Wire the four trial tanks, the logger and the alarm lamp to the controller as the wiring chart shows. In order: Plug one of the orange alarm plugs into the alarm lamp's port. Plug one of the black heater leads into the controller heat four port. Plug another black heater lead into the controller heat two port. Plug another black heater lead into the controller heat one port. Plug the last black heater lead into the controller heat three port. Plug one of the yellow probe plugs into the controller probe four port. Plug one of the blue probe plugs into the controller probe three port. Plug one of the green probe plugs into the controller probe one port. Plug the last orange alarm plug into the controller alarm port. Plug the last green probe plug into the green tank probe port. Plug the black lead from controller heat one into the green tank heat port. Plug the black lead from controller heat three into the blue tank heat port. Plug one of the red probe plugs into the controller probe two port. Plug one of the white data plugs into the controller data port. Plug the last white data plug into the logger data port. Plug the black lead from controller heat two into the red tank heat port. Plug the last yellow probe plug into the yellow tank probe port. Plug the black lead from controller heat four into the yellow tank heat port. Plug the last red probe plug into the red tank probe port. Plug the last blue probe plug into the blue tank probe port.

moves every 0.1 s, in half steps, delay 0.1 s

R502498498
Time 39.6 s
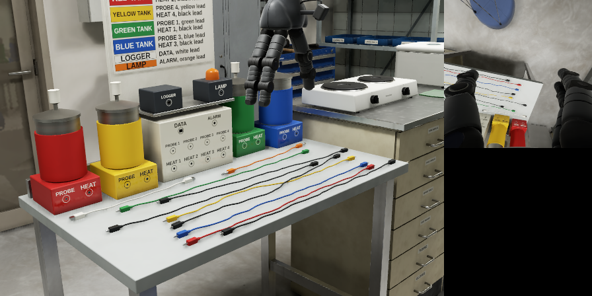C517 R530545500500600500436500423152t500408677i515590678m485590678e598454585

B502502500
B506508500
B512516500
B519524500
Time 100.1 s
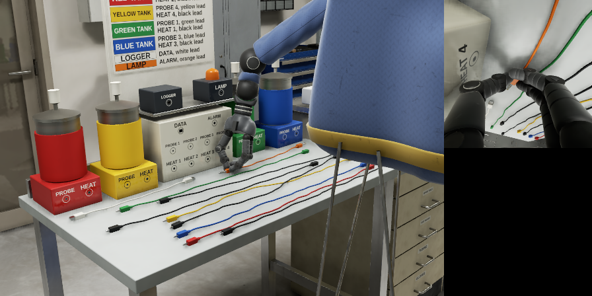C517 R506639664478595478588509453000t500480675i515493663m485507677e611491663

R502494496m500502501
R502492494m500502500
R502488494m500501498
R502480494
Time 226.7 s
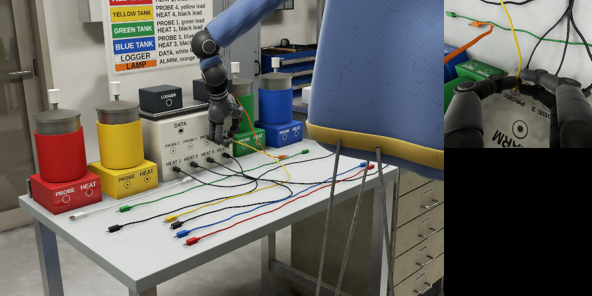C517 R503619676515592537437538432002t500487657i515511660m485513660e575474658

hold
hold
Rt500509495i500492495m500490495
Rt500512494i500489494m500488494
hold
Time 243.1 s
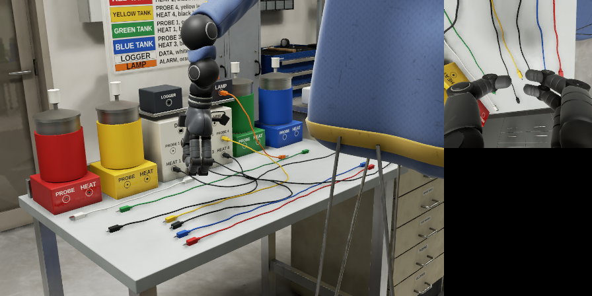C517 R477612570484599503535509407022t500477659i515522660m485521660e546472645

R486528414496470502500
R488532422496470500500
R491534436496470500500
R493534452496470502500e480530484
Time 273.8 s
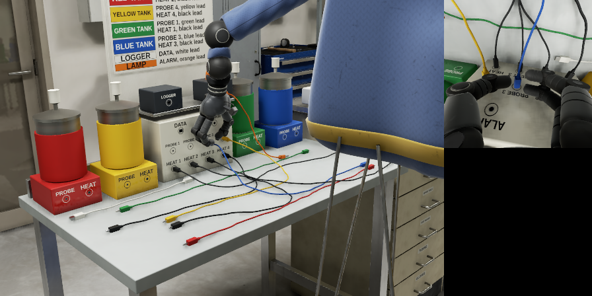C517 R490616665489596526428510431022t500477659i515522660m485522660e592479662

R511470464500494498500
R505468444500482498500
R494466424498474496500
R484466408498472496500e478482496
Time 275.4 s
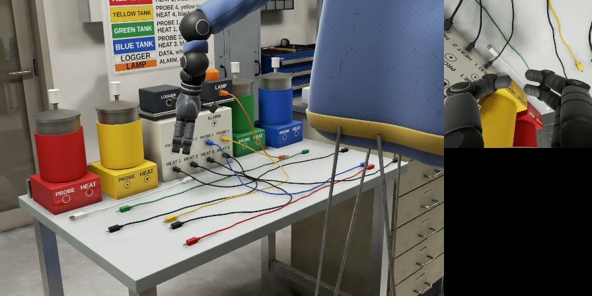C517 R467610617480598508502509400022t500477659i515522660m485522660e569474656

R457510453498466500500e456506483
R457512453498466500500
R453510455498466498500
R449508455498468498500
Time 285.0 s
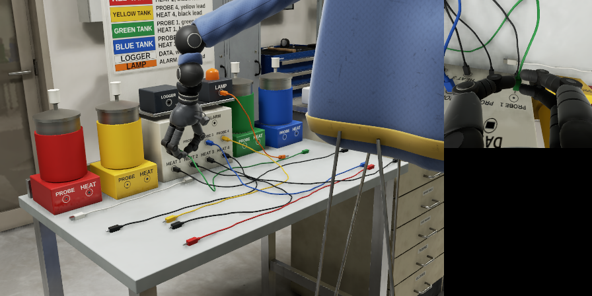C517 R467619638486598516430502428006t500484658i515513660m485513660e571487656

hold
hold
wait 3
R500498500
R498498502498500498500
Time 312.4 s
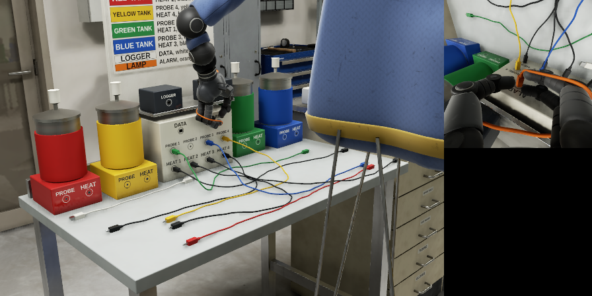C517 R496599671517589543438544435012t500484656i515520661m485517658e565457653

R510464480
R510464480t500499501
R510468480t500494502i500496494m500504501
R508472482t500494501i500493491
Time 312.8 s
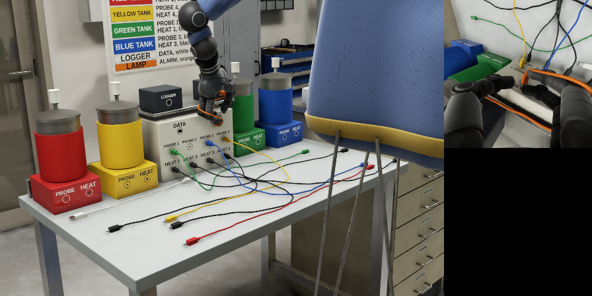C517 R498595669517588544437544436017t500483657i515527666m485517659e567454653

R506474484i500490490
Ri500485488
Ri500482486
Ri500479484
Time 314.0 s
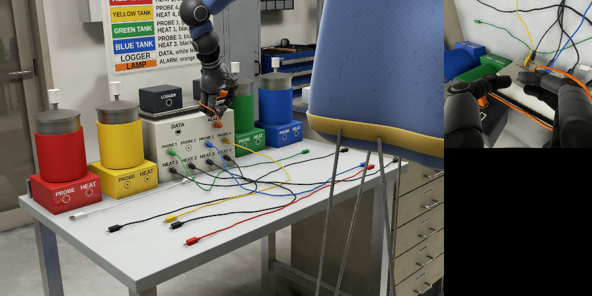C517 R499591667517588544437544436016t500477658i515510649m485522660e567451653

Ri500507506
Ri500508506
R504494498i500507505
R506494502i500506504
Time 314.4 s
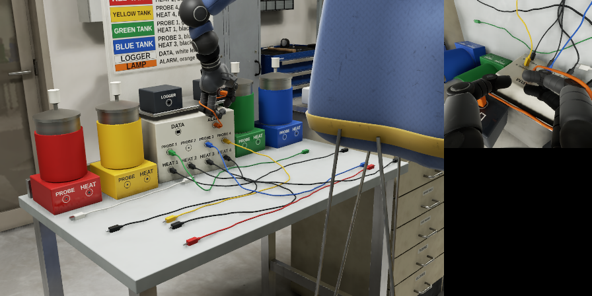C517 R499591667517588543437544436020t500477658i515517657m485522660e567451653

R508494504i500505503
R512492506
R514492506
R516492508i500501500
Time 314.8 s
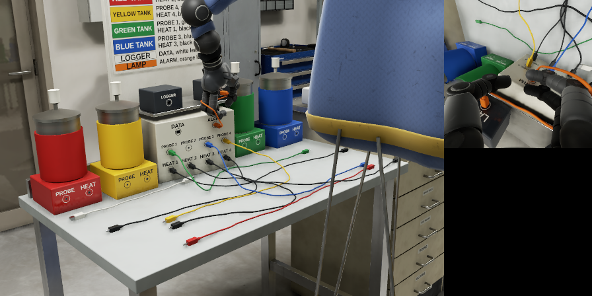C517 R501591668517588543437544436023t500477658i515523661m485522660e570451654

R516494508i500498499
R518494508
R518494508
R518492508
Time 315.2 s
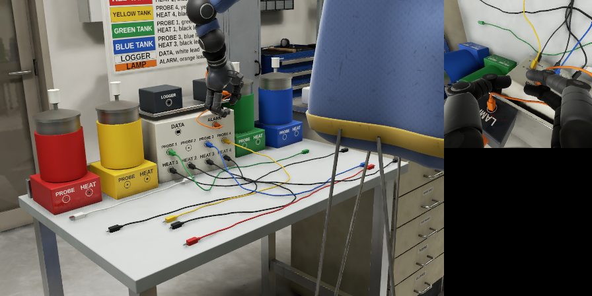C517 R504590670517588543437544436023t500477658i515523661m485522660e574450655

R520492508
R520494508
R516494508
R512496506
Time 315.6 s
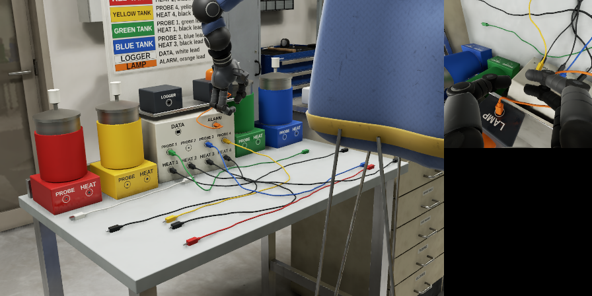C517 R509589673517588543437544436022t500477658i515522660m485522660e578450656

R510496504
R506496500
hold
Re498500498
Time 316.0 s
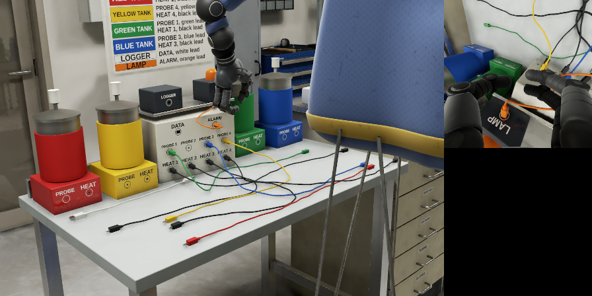C517 R511589674517588543437544436022t500477658i515522660m485522660e581450657

hold
hold
R510494492
R518492484
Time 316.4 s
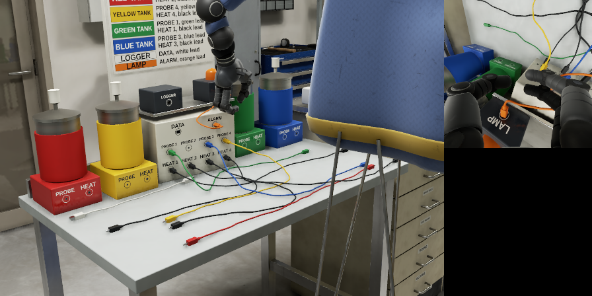C517 R511589674517588543437544436022t500477658i515522660m485522660e581449656

R526490475
R531490471
R537492471
R540494475500502500500
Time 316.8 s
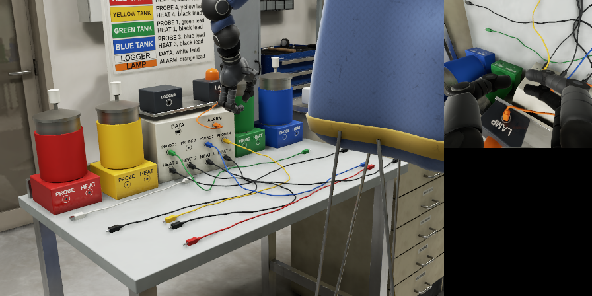C517 R516588670517588544437544436022t500477658i515522660m485522660e585448657

R536498483500510502500
R532502493498520506500
R534506501498528508500
R538508507500530508500
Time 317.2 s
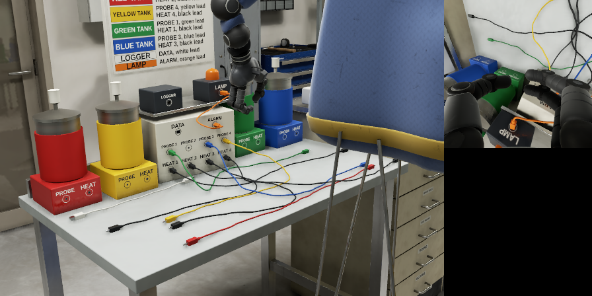C517 R524588667518589542432542440022t500477658i515522660m485522660e591449659

R542510511500532510500
R544510515498532510500e550516507
R550514519498532510500
R550518523500532510500
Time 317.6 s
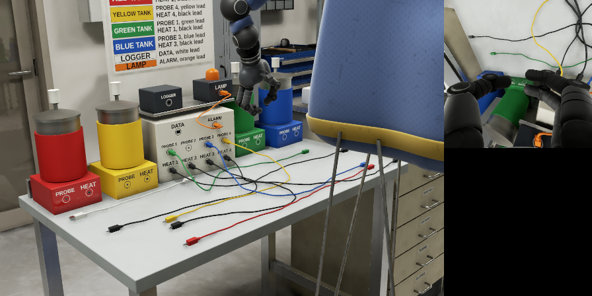C517 R533591670521591537417536458022t500477658i515522660m485522660e600452660

R549520525500532510500
R549524527500530510500
R551524529500530510500e556524505
R553524533500532510500
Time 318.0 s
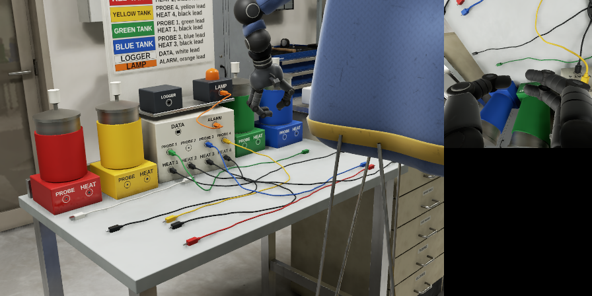C517 R543596676522592531407529479022t500477658i515522660m485522660e613457662

R547526533498532510500
R543528535498530510500
R541528537500530510500
R539530539500532510500
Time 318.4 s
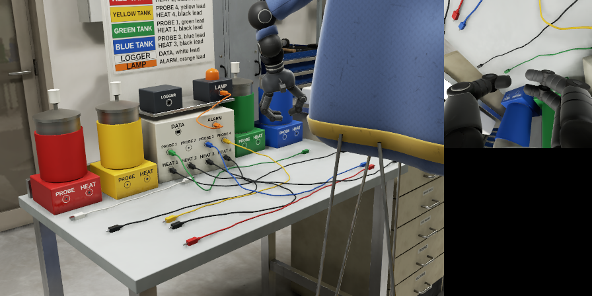C517 R554603684522594525402522502022t500477658i515522660m485522660e625462662

R539532547500532510500e550548499
R539532553500530510500
R541536555500530510500
R537536555502530512500e542550495
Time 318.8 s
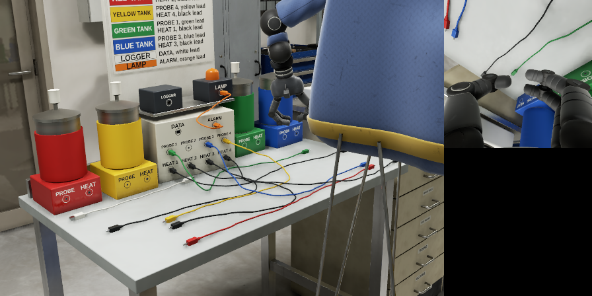C517 R562610694521596519404516525022t500477658i515522660m485522660e635470662

R533538551502532512500
R533542545500532510500
R521538534500530510500
R514542522500530510500
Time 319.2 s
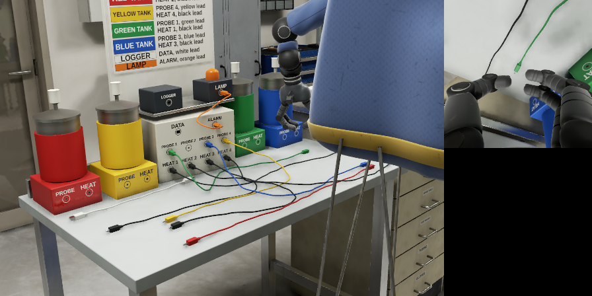C517 R570620706517597514412509547022t500477658i515522660m485522660e641478661

R508540508502524510500
R504540500502514506500
R502534496502508504500
R502528496500508504500
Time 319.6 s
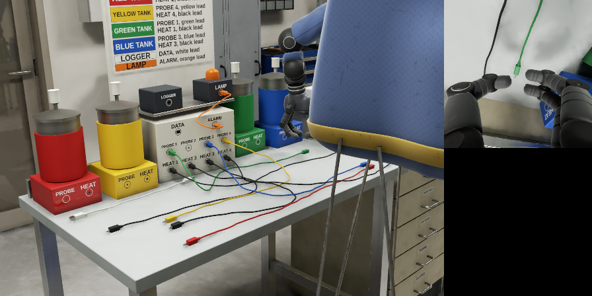C517 R572629709514598512422504562022t500477658i515522660m485522660e642484661

R502518496
R502512496500502502500
hold
hold
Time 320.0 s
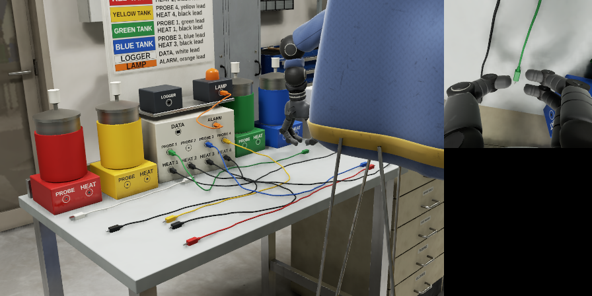C517 R572635709513599511424503565022t500477658i515522660m485522660e641487661

R500496496
hold
hold
R502500498502502500500
R502504500
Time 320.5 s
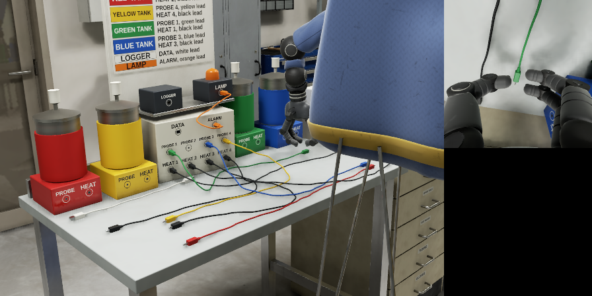C517 R572635709513599511424503565022t500477658i515522660m485522660e641487661

R504508500
R504512500
R502516500
R502516498
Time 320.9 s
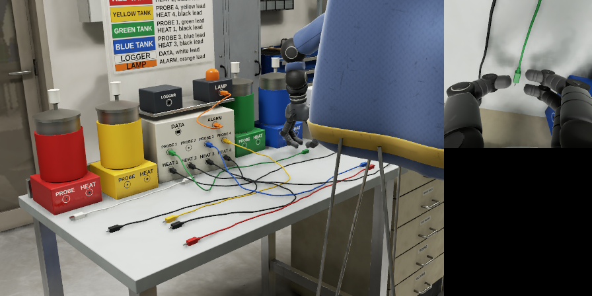C517 R573638709513598512425502566022t500477658i515522660m485522660e641488661

R500512498
R500510498
R500508498
R500506496
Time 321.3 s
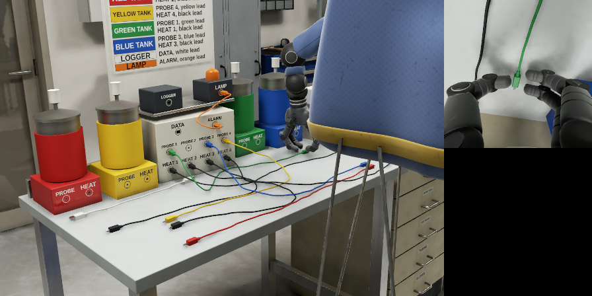C517 R573641710513598512425502566022t500477658i515522660m485522660e639490661

R500504496
hold
hold
Rt500504500i500496500m500496500
Ri500495500m500495500
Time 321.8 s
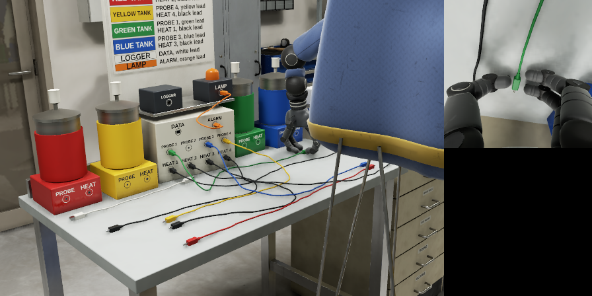C517 R573643709513598512425502566022t500477658i515522660m485522660e639491661

Rt500504500m500495500
Rt500503500i500495500m500495500
Rt500503500i500496500m500495500
Rt500503500i500496500m500495500
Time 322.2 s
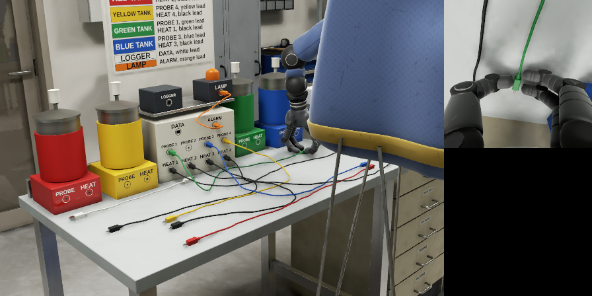C517 R573643709513598512425502566013t500481658i515516660m485517660e639491661

Rt500504500i500495500m500495500
Rt500499500i500499500m500500499
Rt500502498i500498499m500497498
Rt500506497i500496498m500495498
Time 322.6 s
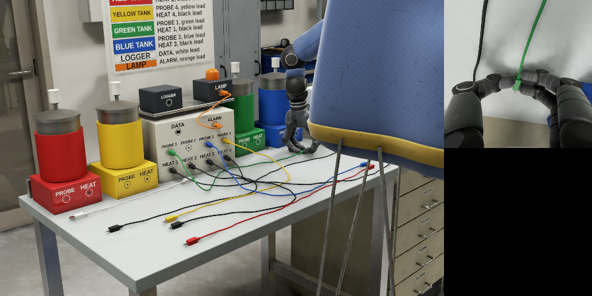C517 R573643709513598512425502566007t500483659i515513660m485513661e639491661

Rt500508496i500494497m500493497
hold
hold
hold
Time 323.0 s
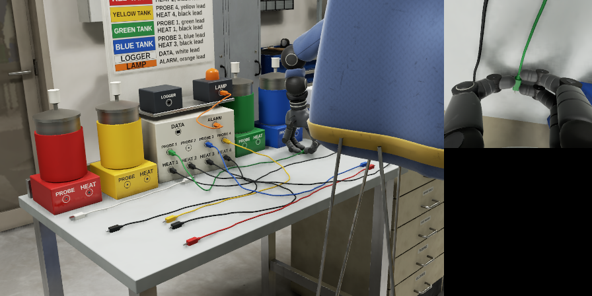C517 R573643709513598512425502566006t500484658i515512660m485512660e639491661

R500492498
R500486498
R500480496
R500476496
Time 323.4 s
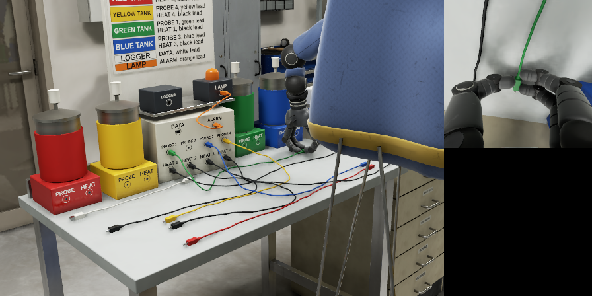C517 R573642710513598512425502566006t500484658i515512660m485512660e639490661

R500472496502494500500
R500472494500486502500
R500470490500476502500e530502493
R500470486500470502500
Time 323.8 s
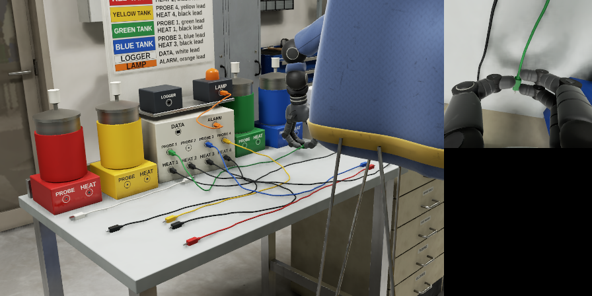C517 R573637709512599513421501562005t500484658i515512660m485512660e643488661

R500472480500468502500
R498474476502466504500
R495474470502466504500
R495478468500466504500
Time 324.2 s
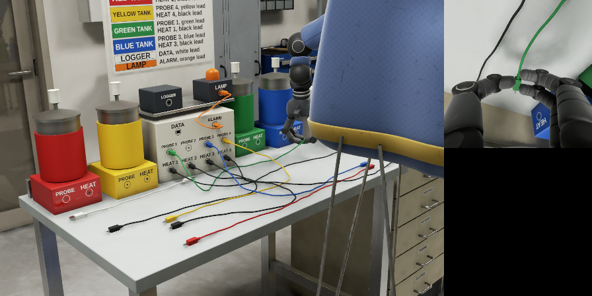C517 R572632706506599516409499541005t500484658i515512660m485512660e651487659

R491480468500466504500
R489482470500466504500
R487484474500468504500
R486488476500468504500
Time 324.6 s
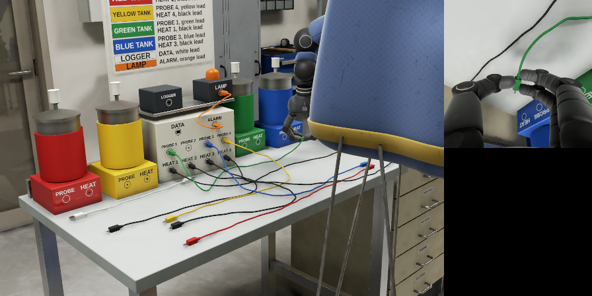C517 R570628699499599517401497516005t500484658i515512660m485512660e659485657

R480492476500466504500e506496498
R478494476500466504500
R473496475500466504500
R469496473500466504500
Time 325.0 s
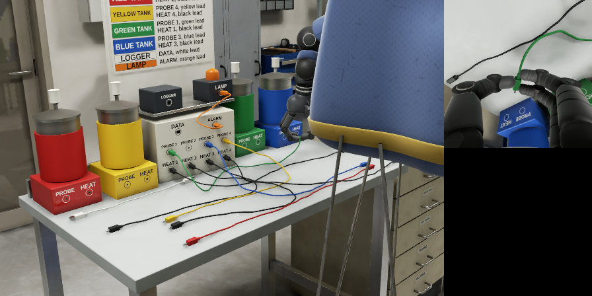C517 R566627695493598516401494491005t500484658i515512660m485512660e661484656

R465496475500466504500
R465496475500468504500
R463496475500468504500
R463496475500466504500e482498506
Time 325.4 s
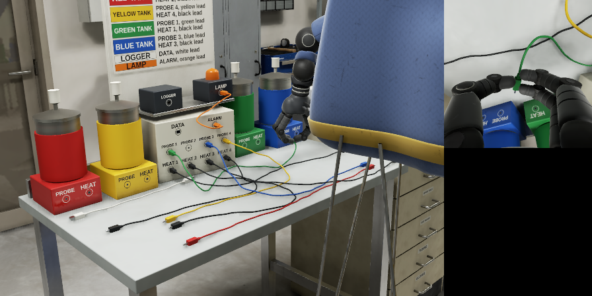C517 R558627690487598514406492467005t500484658i515512660m485512660e660485656

R464496477500466504500
R466496481502466504500
R468498487502470504500
R468502493500474504500
